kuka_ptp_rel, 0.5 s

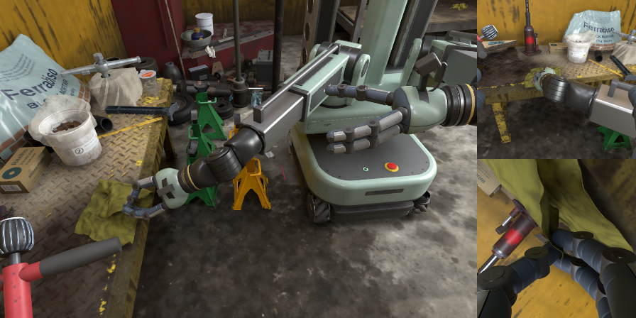R joints 42 89 159 -58 -50 -69, 486 -784 506, 4 -91 -41, 65 33 -68, 0, tips 0 -4 146, 12 5 148, -12 3 147. L joints -29 106 244 76 -81 19, 541 -370 759, -27 -95 -18, -96 28 0, 126, tips 0 75 145, 12 -74 147, -12 -74 147. Torso joints 106. Camera 916 -546 1024, -73 3 -68, 8 100 -4

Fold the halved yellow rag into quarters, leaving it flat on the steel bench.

R: PTP_REL {A1 -0.13, A2 -0.02, A3 0.4, A4 -0.33, A5 -0.23, A6 -0.19}
R: GRIP(0.6)
